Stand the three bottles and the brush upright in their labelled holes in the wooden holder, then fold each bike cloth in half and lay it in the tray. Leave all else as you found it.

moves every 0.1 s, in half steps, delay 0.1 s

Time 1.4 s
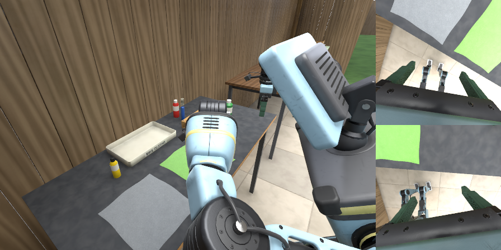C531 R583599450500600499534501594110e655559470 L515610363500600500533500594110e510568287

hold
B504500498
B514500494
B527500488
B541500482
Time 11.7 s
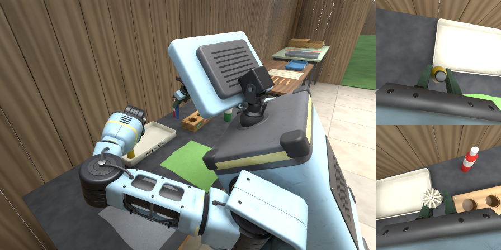C531 R476617499453581534559500580023e567607500 L431627428466588533569500572033e448582334

R484514420500494500500e469506489 L531494527500506500500
R490510445500496500500 L522494518
R495504471
R499502492498498500500 L504500502
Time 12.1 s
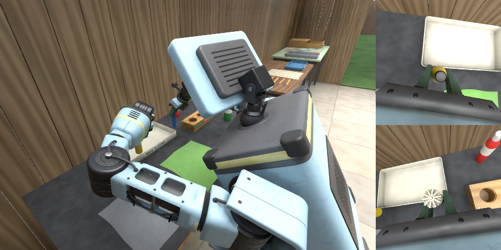C531 R473620484453582532556500583023e561608498 L437626434467588534572500570033e449581338

R500500500
hold
R500500500
B500497497
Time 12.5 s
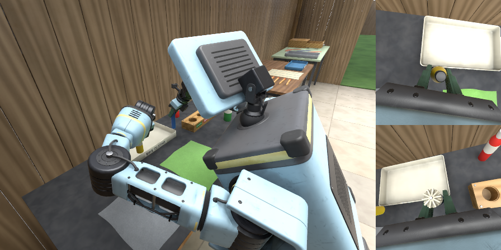C531 R473620484452582532556500583023e562608498 L437626434467588534572500570033e449581338

B502493491
B504488484
B506483477
B507478471
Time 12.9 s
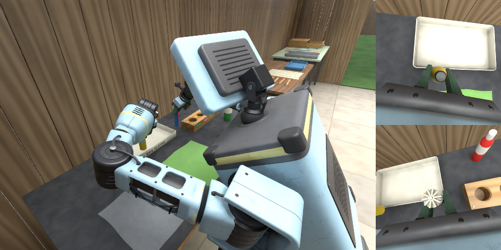C531 R480620493454582534559500580023e569608504 L442626444469588536575500567033e450581348

B508475466
B508471461
B509468457
B510466454
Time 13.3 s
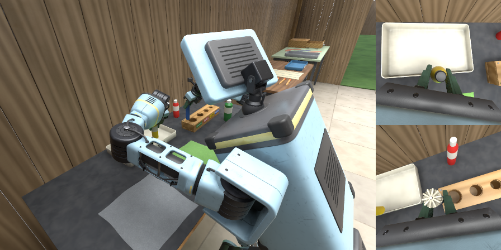C531 R496620512457582538567500574023e583608513 L454626468472588538581500559033e452581368

B511464452
B511463451
B511462450
B510463450
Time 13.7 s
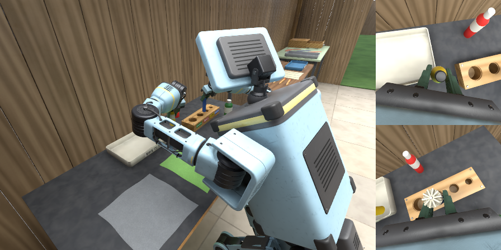C531 R528620542464582545578500562023e618609528 L479626505479588542589500545033e462581410

B510464452
B510466454
B509468457
B509471461
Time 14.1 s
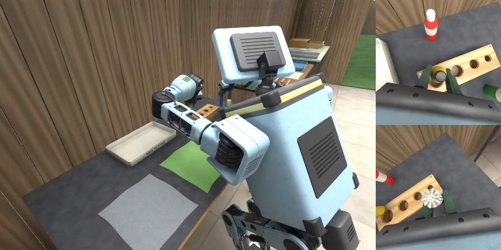C531 R556620560470582549586501552023e639609534 L502626529484588545594500533033e471581434

B508475467
B506479472
B505484477
B504488484
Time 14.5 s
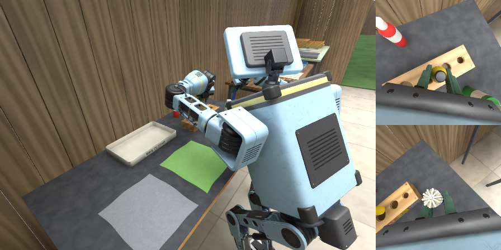C531 R580620572475582552590501543023e664609538 L524626547489588546597500523033e485581459

B502493491
hold
hold
hold
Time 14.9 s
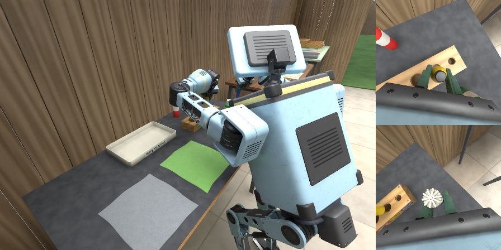C531 R584620574476582552591501541023e667609539 L527626550490588546598500521033e487581462

hold
hold
hold
hold
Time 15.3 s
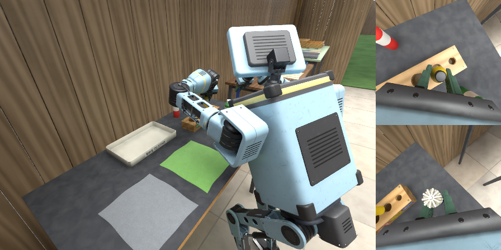C531 R584620574476582552591500541023e667609539 L527626550490588546598500521033e487581462

L503508510
L504516519498500498500
L505522513
L502520504
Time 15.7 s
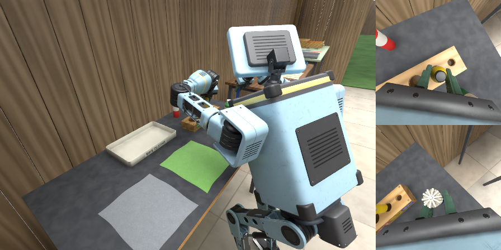C531 R584620574476582552591500541023e667608539 L527628552491589545598499522033e488582463

L500522500
L500524500
L500530498
L500536498
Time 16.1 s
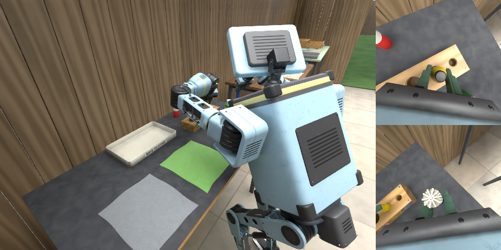C531 R584620574476582552591500541023e667608539 L528635552491589545598499522033e488585464

L500538500
L500532500
L500518500
hold
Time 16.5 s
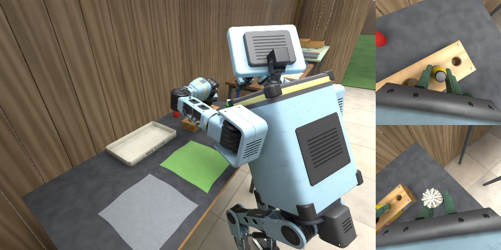C531 R584620574476582552591500541023e667609539 L528641552491589546598499522033e488588464

hold
L500500500500500500513
hold
hold
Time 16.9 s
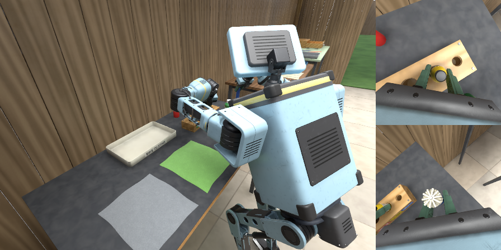C531 R584620573476582552591500541023e667608539 L527641552491589546598499522046e488589464

hold
R498500500 L500496498
R484496496500498500500 L503480490
R467492493 L502458480500500500529
R447488488500496500500 L493438469500498500500
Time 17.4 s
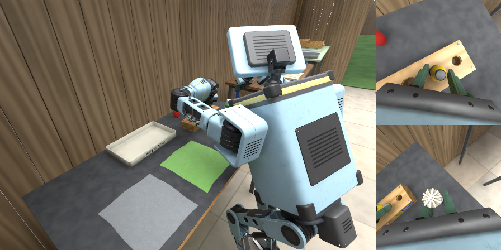C531 R581619573476582552591500542023e664608540 L528638551491589546598499522046e487586463

R435488487500494500500 L477428467500494500500
R427490486500494500500 L448446479500488500500
R425492484500494500500 L418470492500482500500
R423498484500492500500 L403484502500480500500
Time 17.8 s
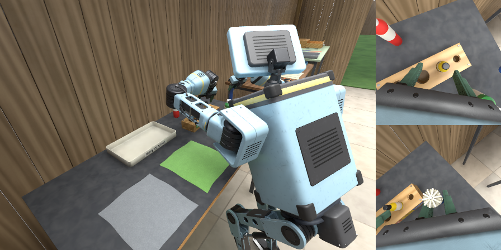C531 R567617570474582551589500545023e649607541 L520626545488588545596499528075e481581457

R423500486502492500500 L401492506500480502500
R423504484500494500500e438492494 L403494508500480502500
R425506484500494500500e441490492 L403494508500480500500
R429508487500494502500e445494490 L403494506500482500500
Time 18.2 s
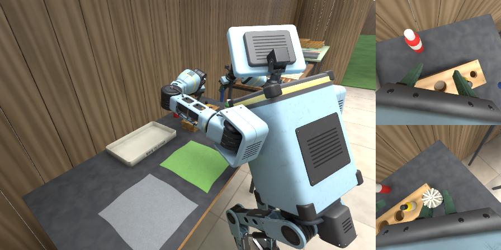C531 R552617567472582550587500549023e638606540 L501624547481588543592500540075e478581454

R437512487500494502500e451500489 L411496505500482502500
R455508489e465496492 L433496505500486502500
R473506493500498500500e479500494 L455498503500490502500
R486502497500498500500 L478498502
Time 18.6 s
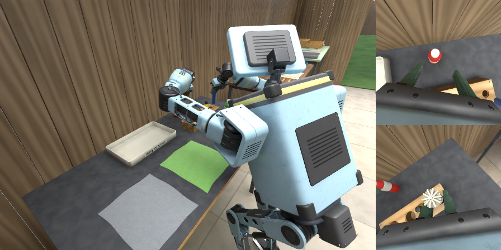C531 R539619565470582549585500552023e628604538 L483623548476588540586500552075e476581452

R494500499 L492498501
hold
hold
hold
R492512499502500498500 L495512506
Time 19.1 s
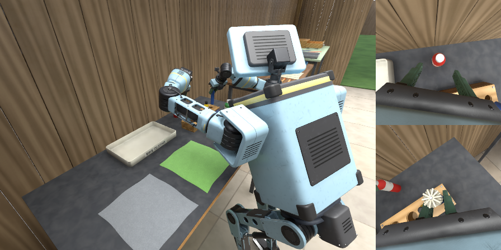C531 R537620564470582548585500553023e626605538 L480623548475588540585500553075e476581452

R484522500504500496500 L491526511
R486526501 L488542519
R496524502 L486548523
R500524500 L488552523
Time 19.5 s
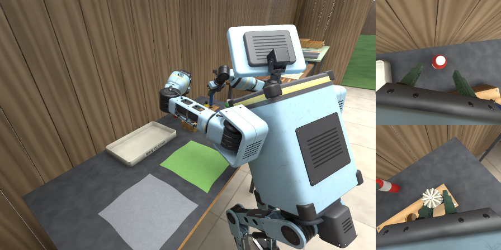C531 R535623564471582550585497553023e624606537 L478628551475588539584500554075e477584453

R500522500 L486548521
R500530500 L488542519
R500538500 L490534517
R500540500 L493528513
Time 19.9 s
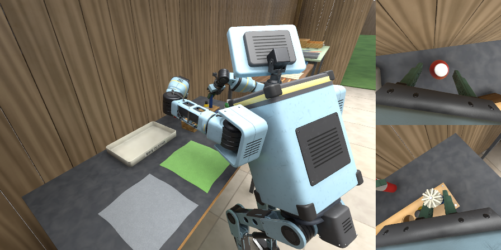C531 R535630564471582550585498553023e625611536 L475639556475588539585500553075e480591458

R500534500 L495522508
R500520500 L496512504
hold
hold
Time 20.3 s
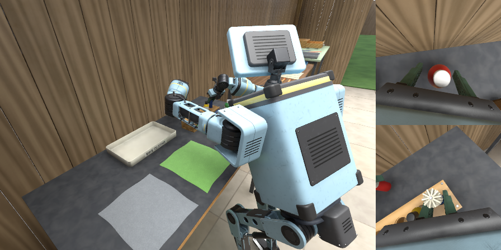C531 R535636565471581550585498553023e626613536 L474643558475588540585500553075e481593459

L500498500500500500460
L500500500500500500460
L500500500500500500460
L500500500500500500473
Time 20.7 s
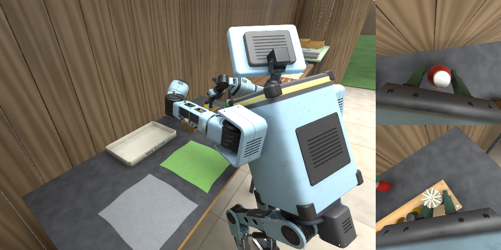C531 R535636564471582550585498553023e626613536 L474643558475588540585500553052e481593459

hold
hold
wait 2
R500500500500500500513
hold
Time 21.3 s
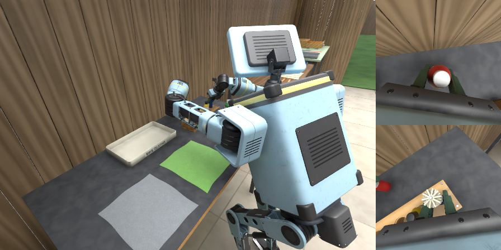C531 R535636564471582550585498553032e626613536 L474643558475588540585500553042e481593459

hold
hold
R505490492 L500490500
R512470481e507482507 L500474500
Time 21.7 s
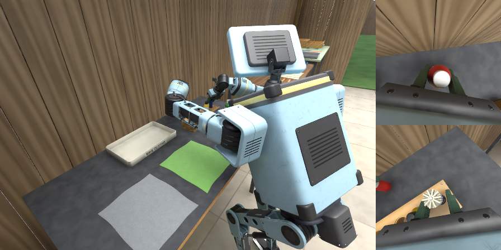C531 R535635564471582550585498553036e626613536 L473643558475588539585500553042e481592459

R519446468 L506454497
R528430459498496498500 L517440492500502500500
R539422454496492496500 L530438485500506500500
R549424457493484491500e527456513 L547448477500508498500
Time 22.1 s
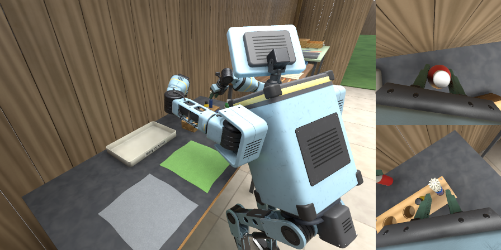C531 R541621556470582548583497556036e629607538 L477631556476588540586500552042e480587457

R559436454491478489509e549440517 L559464470500510498500e484472478
R573454451489474487500e569432517 L566476469500512500500e482474478
R584474448488474485500e583436513 L570484467500514500500
R588492445488474485500e584454507 L572488465500514500500
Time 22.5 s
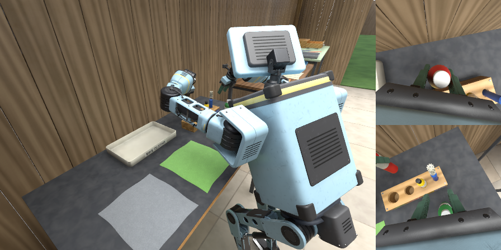C531 R556611545471588537572495570045e642594541 L491625549479588543590500544042e477582453

R584510446490472483500e570480501 L572494465500512500500
R577528452490470483500 L572496465500512498500
R562548462490472483500 L568498467498512498500
R545568472490472481500 L564502468498512500500
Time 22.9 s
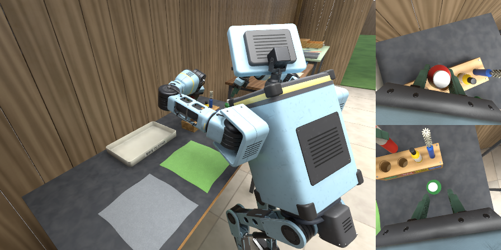C531 R573617535475594525555492583045e656594541 L506624541484588544593500535042e475579450

R526570483492476483500 L551500475500510500500
R511556491495484489500 L534500483500506500500
R504536498497490494500 L519498490500504500500
R502516500 L510498497
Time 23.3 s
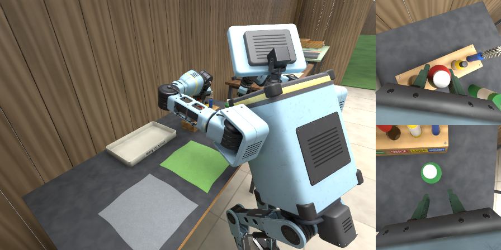C531 R576629532481597517542492590045e659600541 L514624537486588545595500530042e476579450

R500504500 L504500498
hold
hold
hold
L504510504
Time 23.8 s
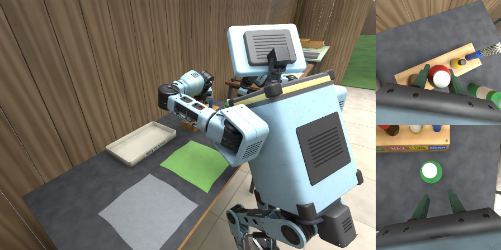C531 R576629532481597517542492590045e659600541 L515625537486588545595500530042e476579450

L507522507
L506524505
L502520500
L500520498
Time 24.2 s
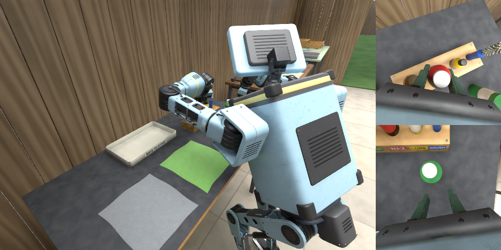C531 R576629533481597517542492590045e659600541 L516628538486588545595500530042e476581452

L500522498
L500530500
L502538500
L502538498
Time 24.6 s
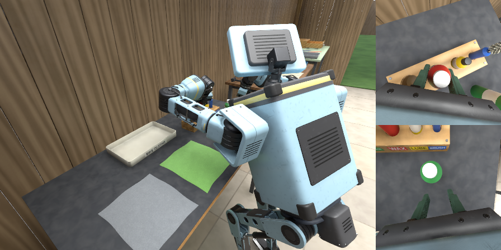C531 R576629532481597517542492590045e659600541 L516634538486588545595500530042e476583452

L500530498
L500516498
hold
hold
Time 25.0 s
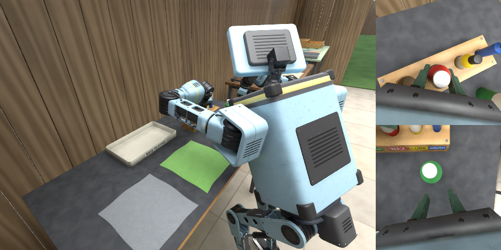C531 R576629533481597517542492590045e659600541 L516640538485588545595500530042e476587452

L502500500498500498513
hold
hold
hold
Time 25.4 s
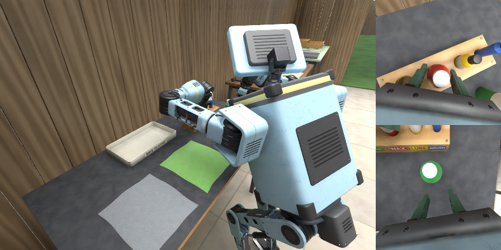C531 R576629532481597517542492590045e659600541 L516640538486588545595500530055e476587452

R505500507500502500500 L501490494
R516498520502506500500 L504470484
R527496533502512502500 L513446475502502500500
R537496546504518504500 L523430468500504500500
